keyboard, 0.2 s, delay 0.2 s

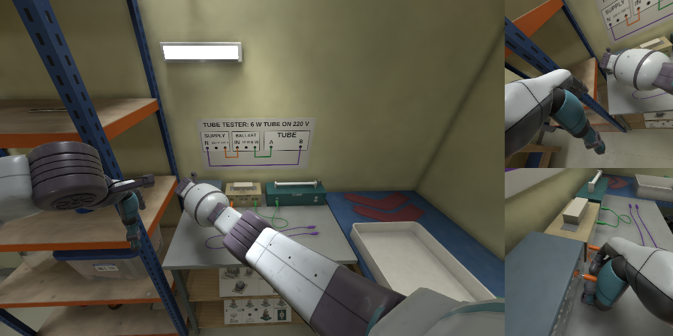R -205 712 772, -16 89 42, 98 18 -1, 10, tips 24 36 133, 26 80 135, 9 54 87. L -305 380 353, 0 100 0, 42 0 -91, 119, tips 21 14 152, 30 -130 154, 6 -130 154. Base. Head -25 31. Camera 743, 0 51 86, 100 0 0

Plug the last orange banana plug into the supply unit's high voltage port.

R> d1 s7 x2 middle 0 -1 1
